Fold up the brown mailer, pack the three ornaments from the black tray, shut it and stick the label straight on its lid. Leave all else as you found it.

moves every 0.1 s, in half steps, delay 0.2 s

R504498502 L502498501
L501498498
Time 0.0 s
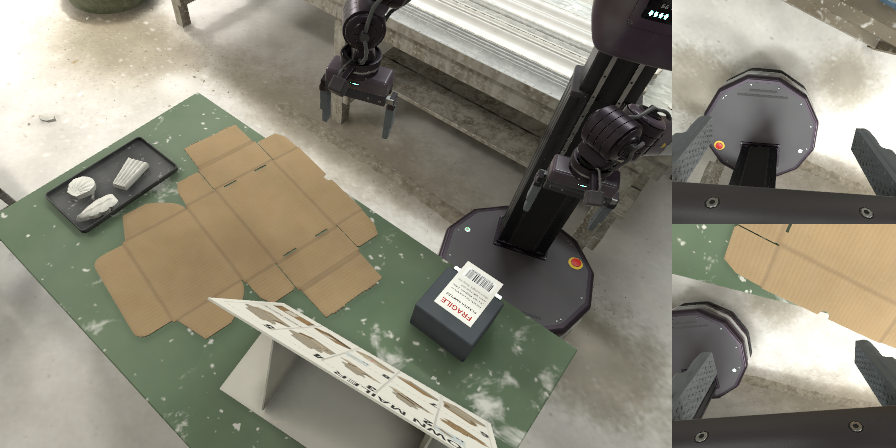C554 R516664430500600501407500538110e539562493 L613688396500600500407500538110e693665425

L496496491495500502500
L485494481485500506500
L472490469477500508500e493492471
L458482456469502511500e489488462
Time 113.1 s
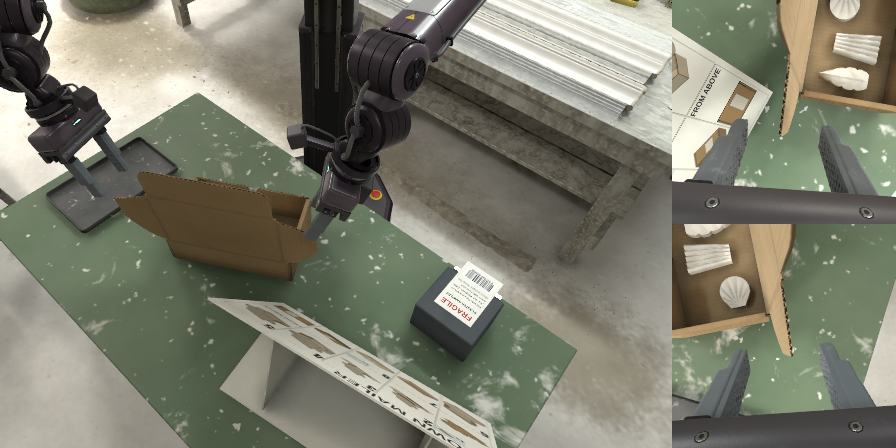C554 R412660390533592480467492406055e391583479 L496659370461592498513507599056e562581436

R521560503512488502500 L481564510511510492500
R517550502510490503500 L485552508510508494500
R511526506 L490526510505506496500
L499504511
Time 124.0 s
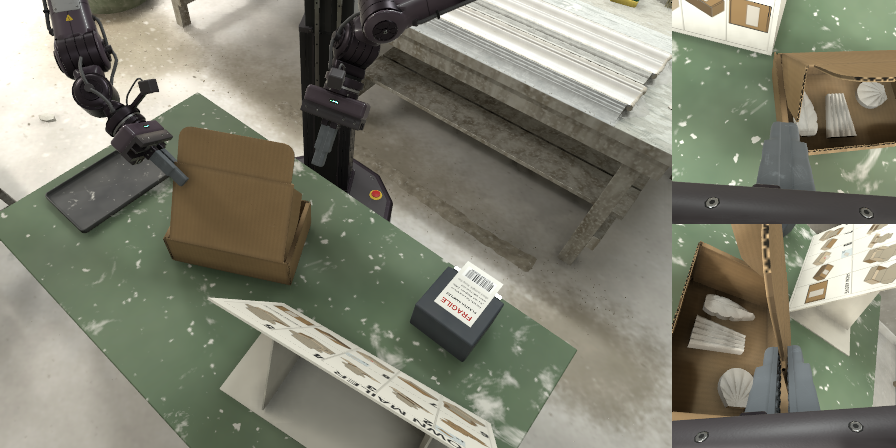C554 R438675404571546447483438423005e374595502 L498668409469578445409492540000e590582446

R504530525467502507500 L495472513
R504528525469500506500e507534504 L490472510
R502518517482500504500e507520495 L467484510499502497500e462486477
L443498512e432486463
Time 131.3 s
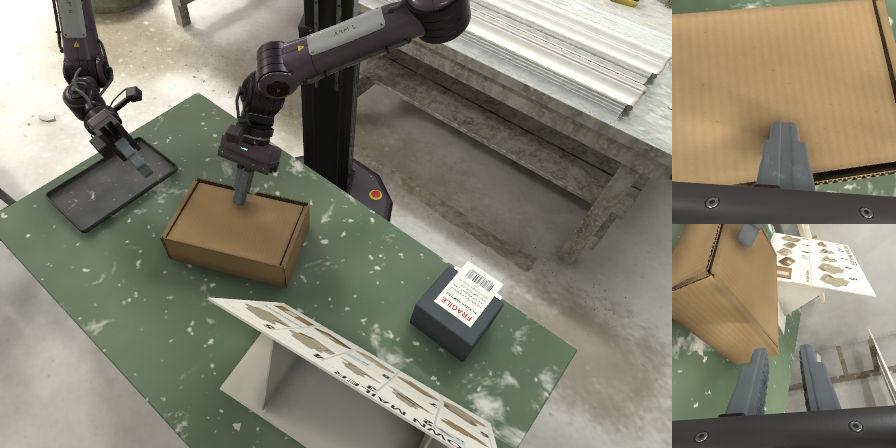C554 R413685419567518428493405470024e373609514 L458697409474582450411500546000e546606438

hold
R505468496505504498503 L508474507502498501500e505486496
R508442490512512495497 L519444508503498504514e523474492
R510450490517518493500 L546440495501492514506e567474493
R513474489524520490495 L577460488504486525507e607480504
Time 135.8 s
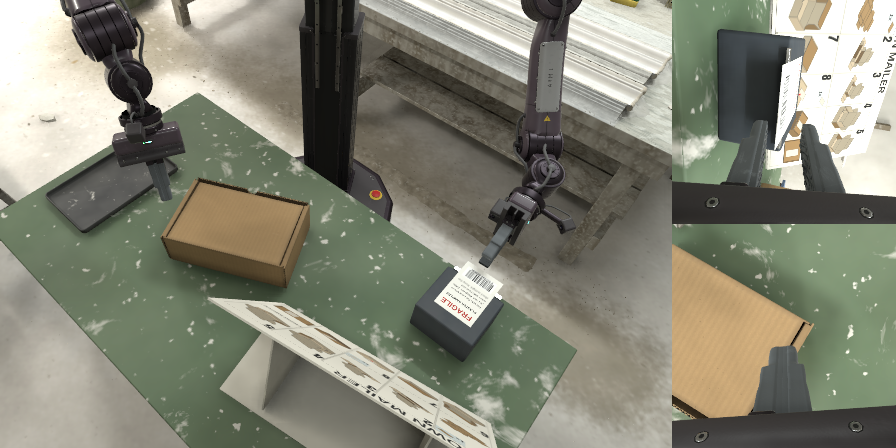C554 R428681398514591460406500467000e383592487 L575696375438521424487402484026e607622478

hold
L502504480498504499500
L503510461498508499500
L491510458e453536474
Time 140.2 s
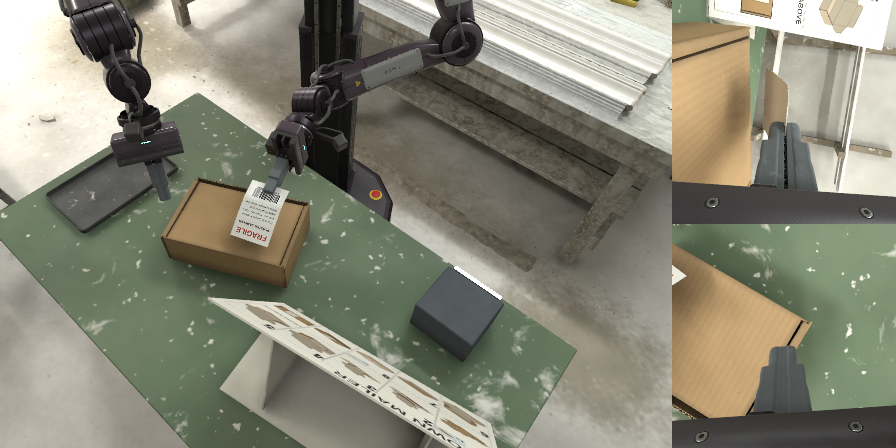C554 R428681398514591460406500467000e383592488 L471680402465521409493402480000e570653487

L435496528499492502500
L466496516
L493498505
L504500502500500500500
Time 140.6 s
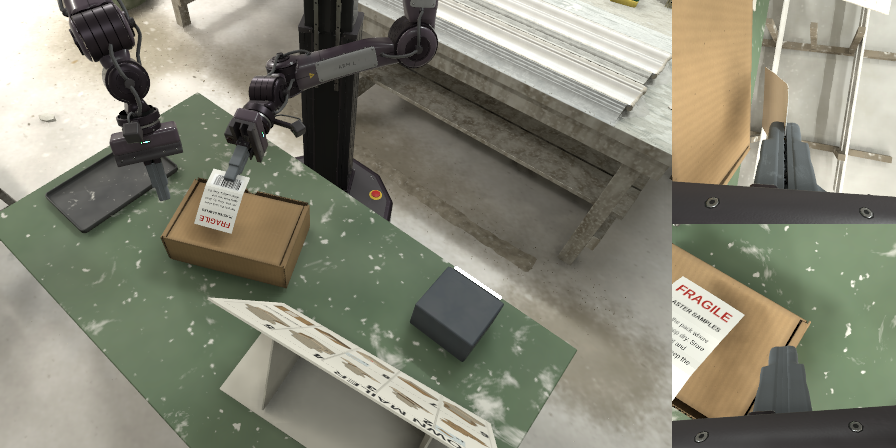C554 R427681398514591460406500467000e383592488 L454680409471520406494402480000e548657490

hold
L504504502
L504526502500498500500
R506500501 L506550501
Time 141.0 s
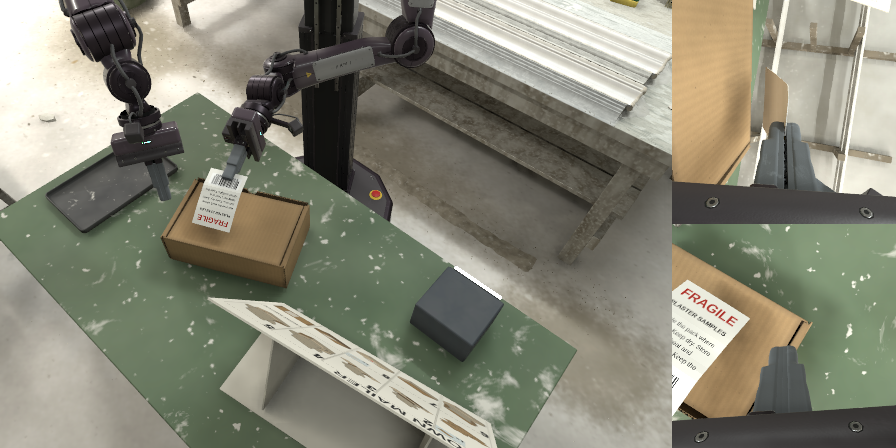C554 R428681398514591460406500467000e383592488 L454680409471520406494402481000e547657491

R530508491 L506554501500498500500
R555518478 L508548502500498500500
R574524472 L505534503
R577526471 L506520501e491498495
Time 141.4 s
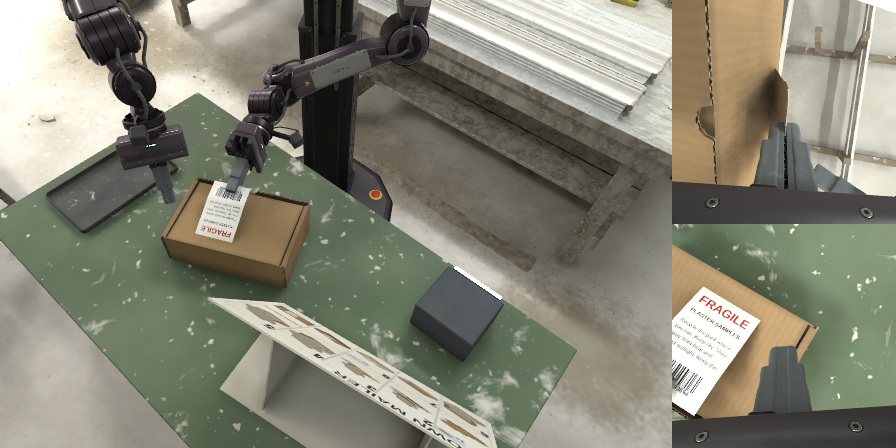C554 R431682397514591460406500467000e384593486 L455690409473520406494402480000e544657493

R571530475 L504508502e495498493
R560534478
R539536487 L501498503
R518532496
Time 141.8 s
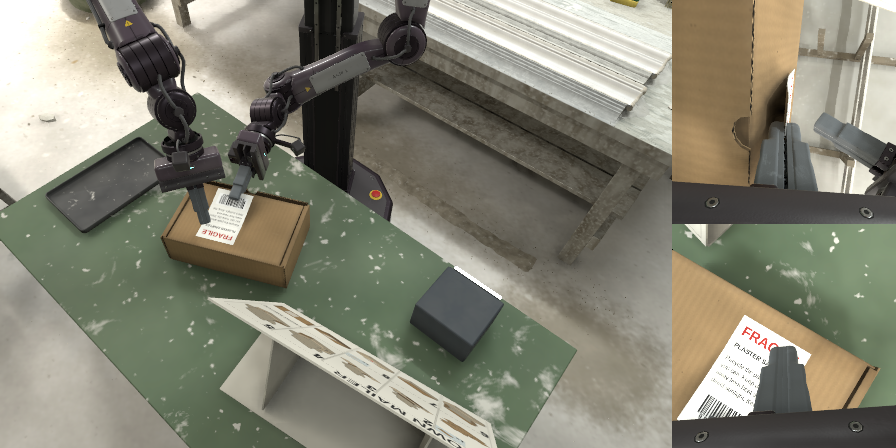C554 R447689390514591461406500467000e396598476 L455695409473520406494402480000e543657493

R506526501
R502516501e514506492
R501512503
R501516503 L502498501500500500518
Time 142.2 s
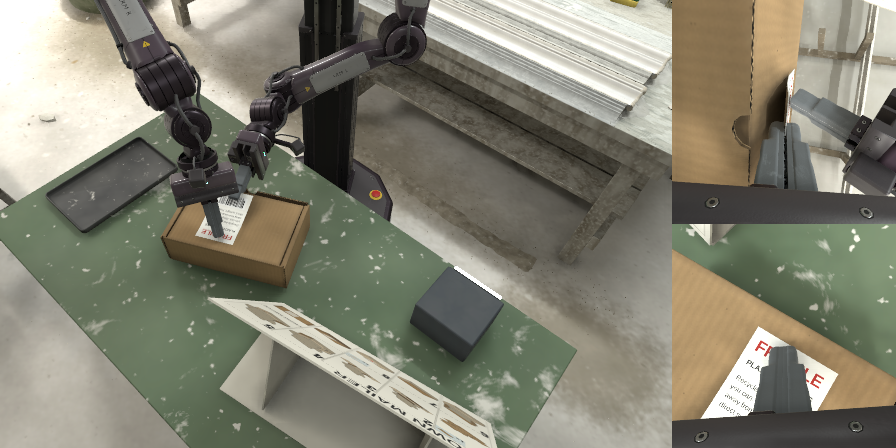C554 R451696388514591460406500467000e402602473 L455694409473520406494402480000e543657493

L502492501
R501516503502498501500 L504488502
L503490504
L503494506
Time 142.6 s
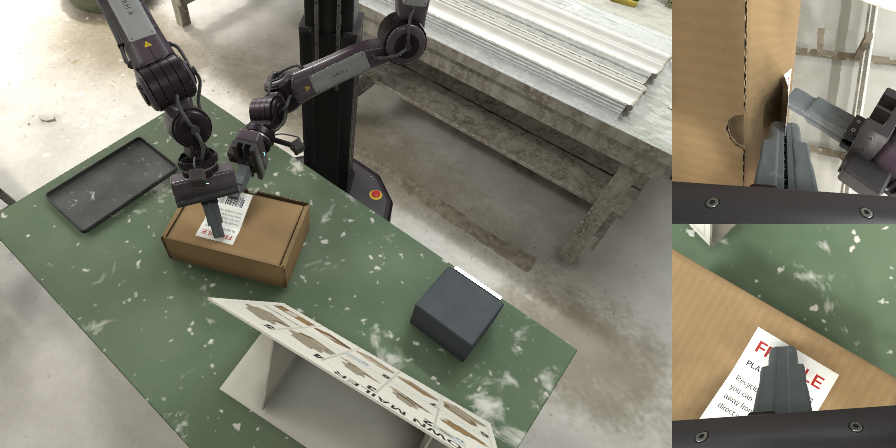C554 R451696388514590460406500467000e402602473 L455693409473520406494402480000e543657493

L508496515
L510496524
L510494535
L513492539
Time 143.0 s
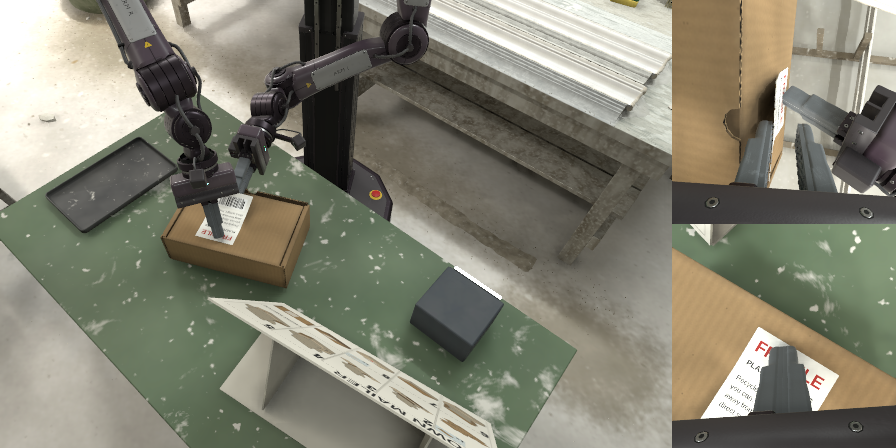C554 R451696388514590460406500467000e402602473 L456692411473521406494402480018e544657493

L509494525
hold
hold
hold
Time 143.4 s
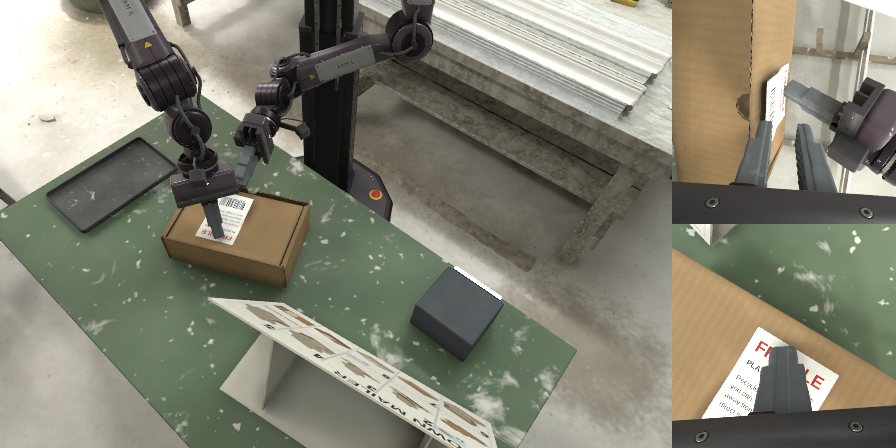C554 R451696388514590460406500467000e402602473 L458691418473521406494402480018e547658497

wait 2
L503500499
L504500497
hold
L503500499
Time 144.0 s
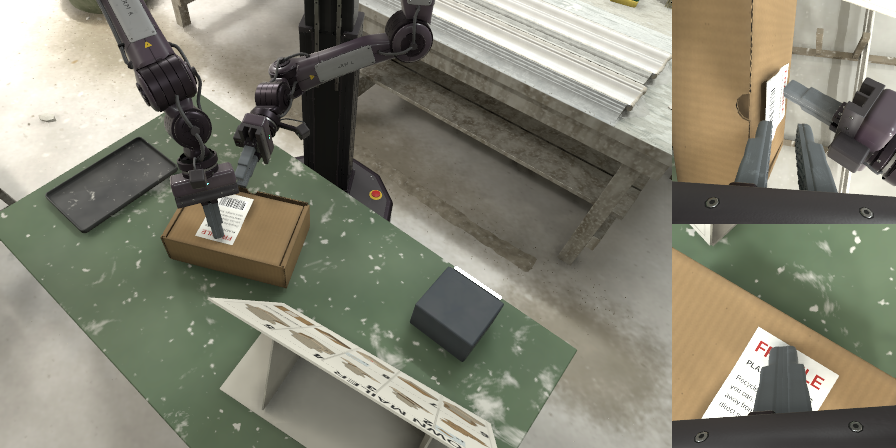C554 R451696388514590460406500467000e402602473 L458691418473520406494402480018e547658497

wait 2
R502496505 L517486527e520502504
R504478514 L537474554e542502514
R511474531 L562466550e566498513
R515484552 L583460532e583492507
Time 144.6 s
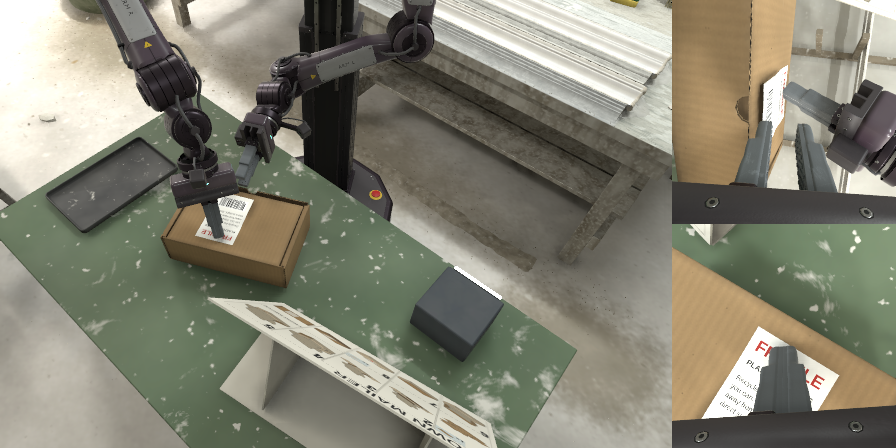C554 R451696389514591461406500466000e402602473 L459690419473521406494402480018e549658497

R514506546 L594462515e591486500
R509520525 L593466505e589480496
R506522510 L582472499e578476495
R503516504 L566478500e561476497
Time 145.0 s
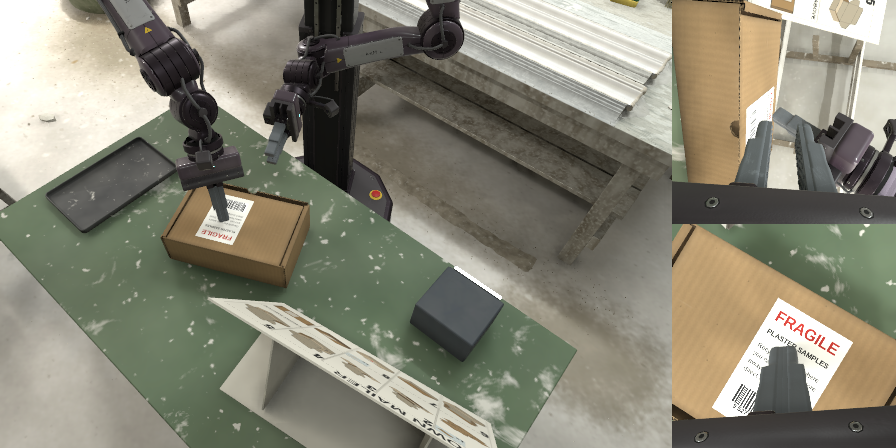C554 R453694397514591460406500466000e397601476 L476682427473521406494402480018e567657499

R502512505 L538486502e533486498
R501512510
R501496510
R503478515
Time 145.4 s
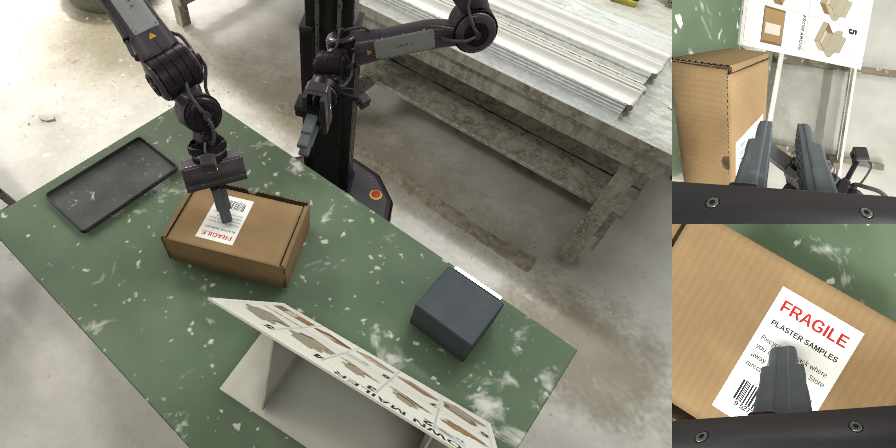C554 R453697397514591460406500467000e397602476 L490678427473521406494402480018e581652499

R509472525
R511484542
R510504540 L502498505
R504520525e502506501
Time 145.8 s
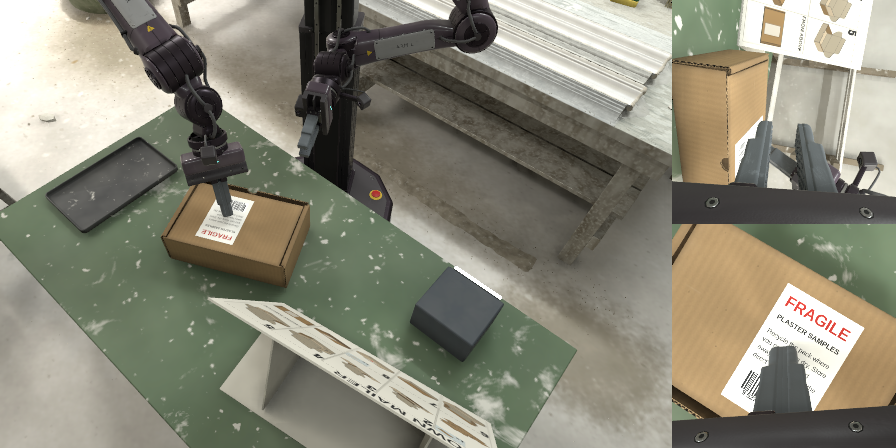C554 R454694401514591461406500466000e395601477 L490678427473521406494402480018e581652499

R503522511
R503516504
R502514505
R502512508
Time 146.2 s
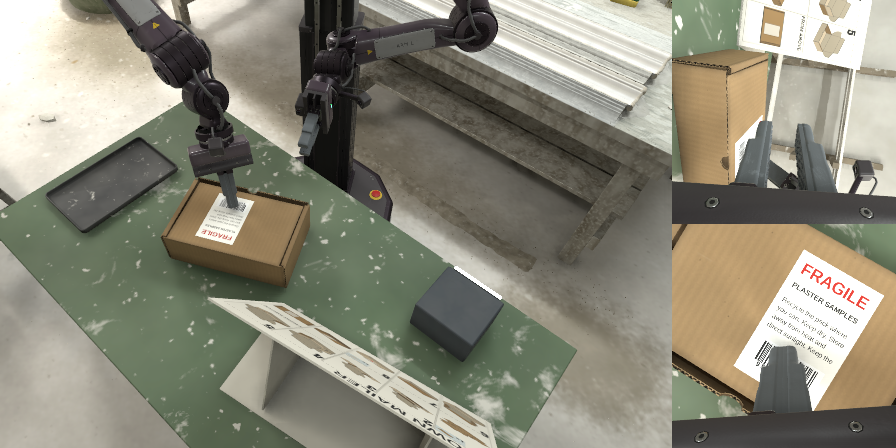C554 R456696406514591461406500466000e394602479 L490678427473521406494402480018e581652499

R504514514
R504514518
R506514522
R505512521
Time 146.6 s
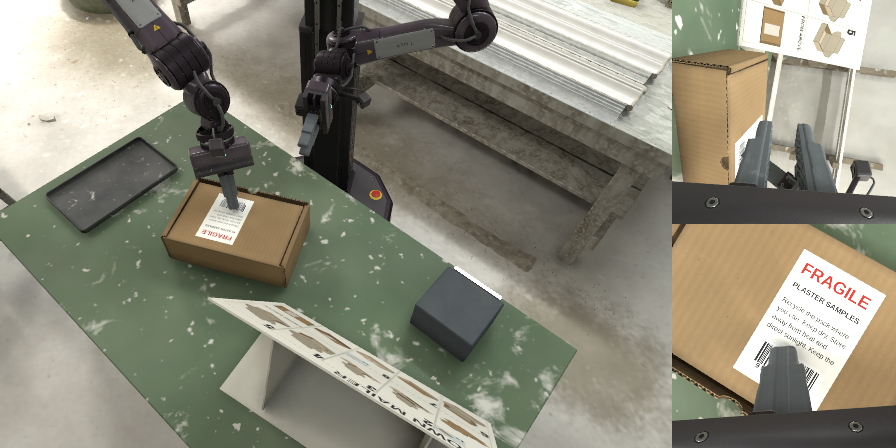C554 R456697406514590459406500467000e394602479 L490678427473520406494402480018e581652499

R501508514
R498502508
hold
R500502504
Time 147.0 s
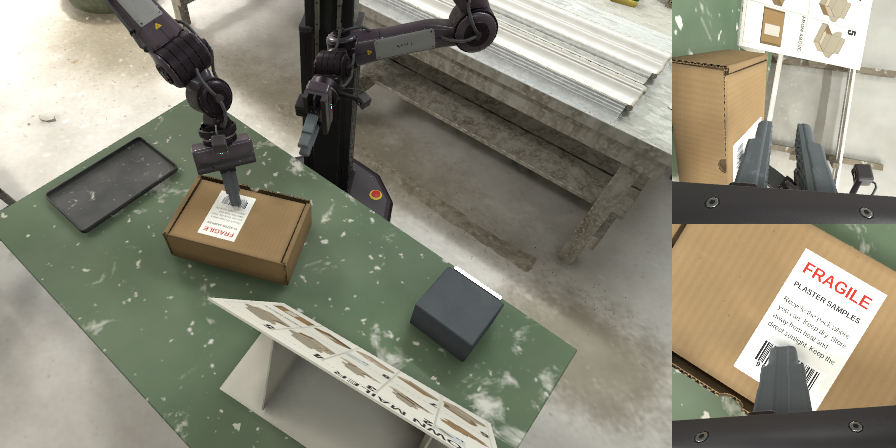C554 R457697408514590459406500467000e393603480 L490678427473520406494402480018e581652499

hold
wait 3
L500500504
hold
hold
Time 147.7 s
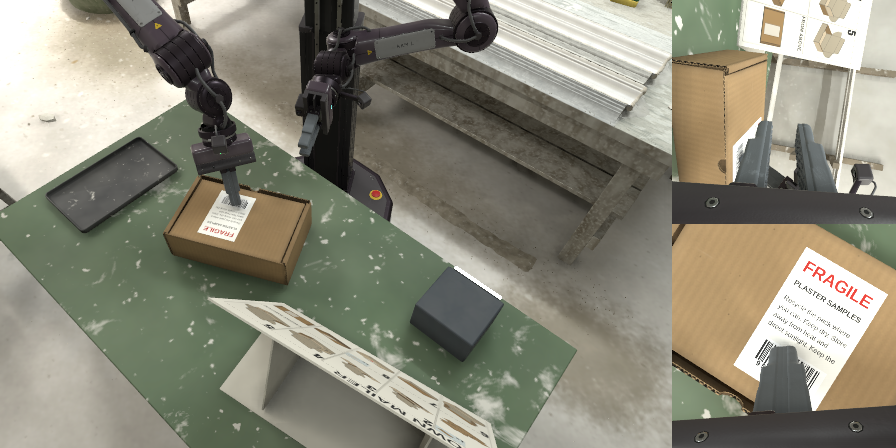C554 R457697409514591460406500466000e393603480 L490678427473520406494402480018e581652499

hold
R494476506500500500514 L500498500500500500540
R485450510500500500517 L499498502500500500540
R465440518 L501498503500500500540
R444446531502500501534e455464537 L501498503500500500540
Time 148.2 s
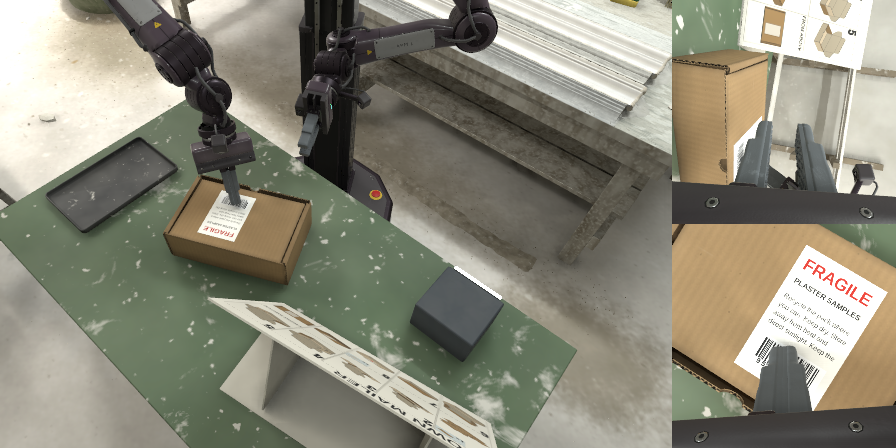C554 R456695409514591460406500466000e392602480 L490678427473521406494402480018e581652499

R432450536e452462547 L501498503500500500532
R430454537500500500525
R430456537
R432458533500500500512
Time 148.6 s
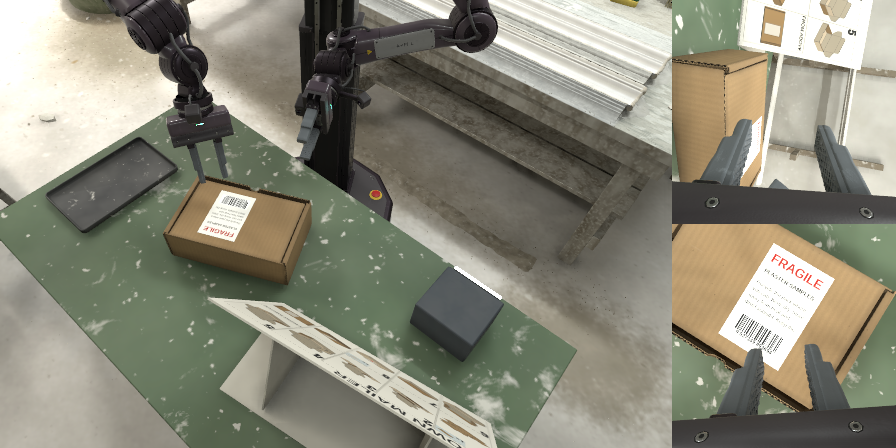C554 R445683415514591461406500467034e382594489 L490678427473521406494402480057e581652499

R443462530
R454470525
R476484514
L502500501
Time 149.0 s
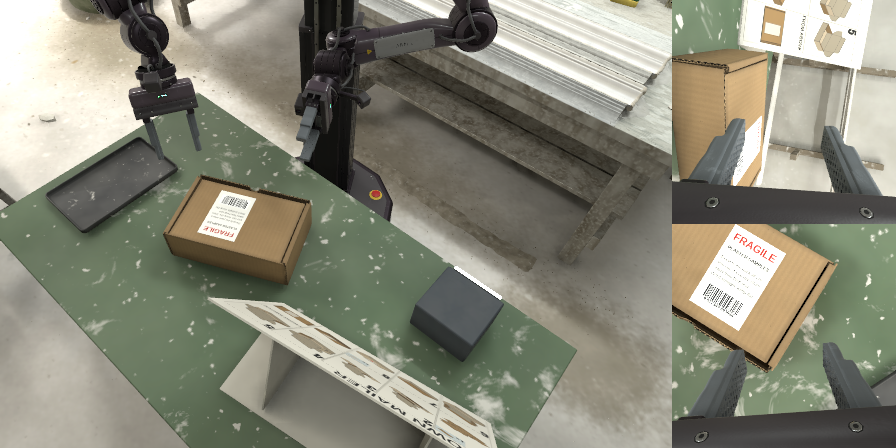C554 R430674422514591460406500467060e373589504 L490678427473521406494402480060e581652499

hold
hold
hold
hold
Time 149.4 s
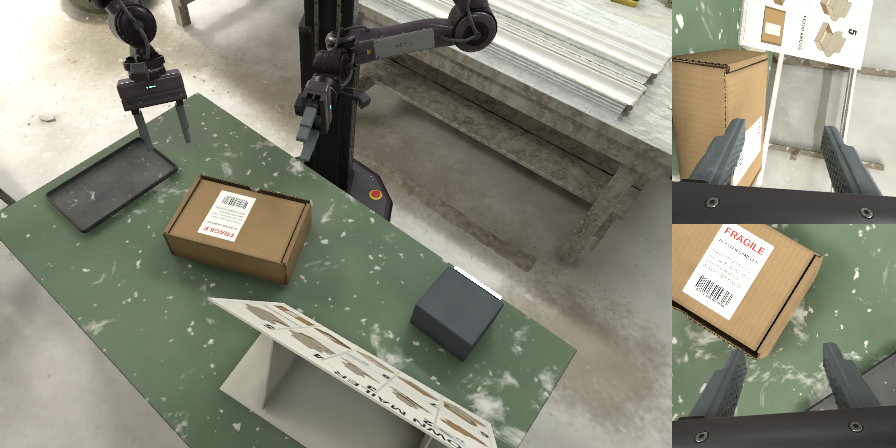C554 R427672424514591460406500466060e371589507 L490678427473521406494402480060e581652499

R504496502 L503498504
hold
R504498500
hold
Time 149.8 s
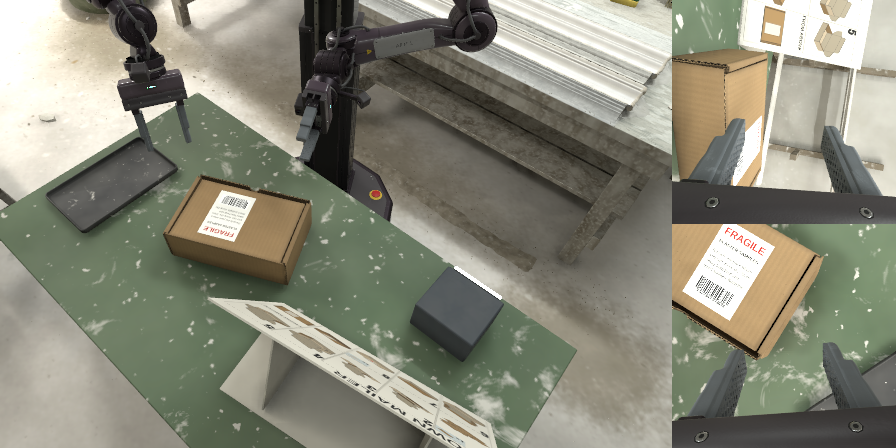C554 R427672424514591460406500467060e371589507 L490678427473521406494402480060e581652499

hold
hold
hold
hold
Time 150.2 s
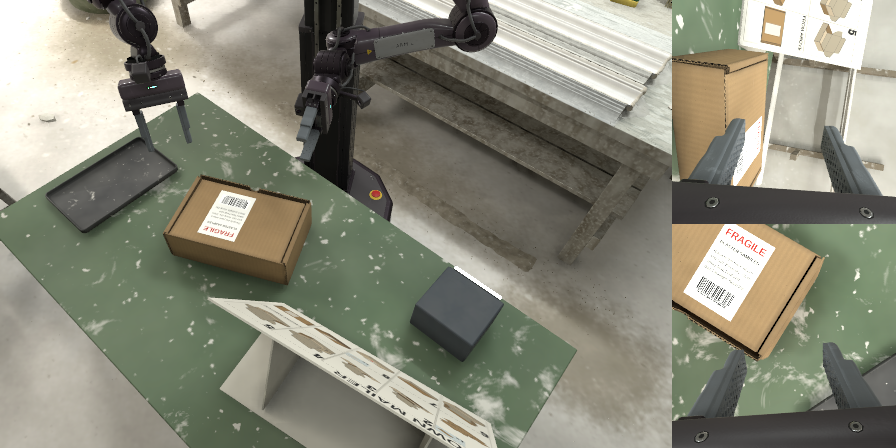C554 R427672423514591460406500467060e371589507 L490678427473521406494402480060e581652499

hold
hold
hold
hold
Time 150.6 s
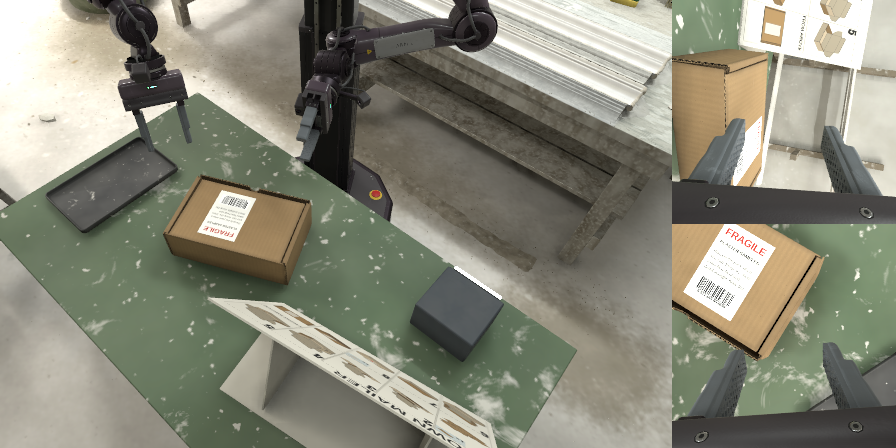C554 R427672424514591460406500467060e371589507 L490678427473521406494402480060e581652499

hold
hold
hold
hold
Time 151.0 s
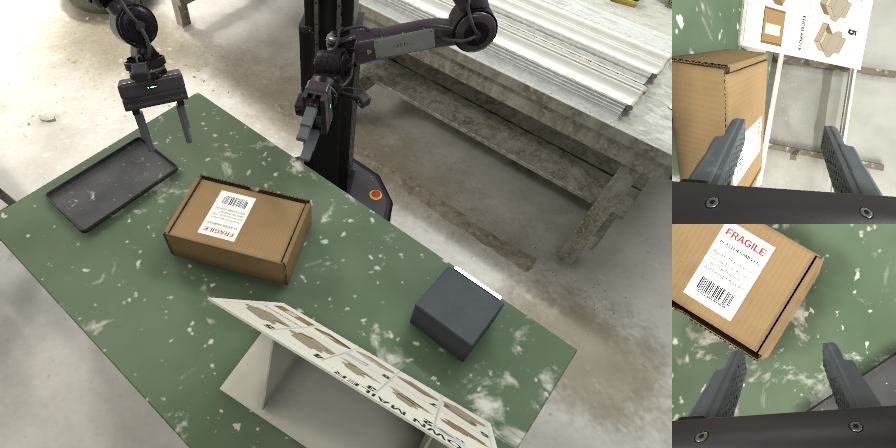C554 R427672423514591460406500467060e371589507 L490678427473521406494402480060e581652499

done
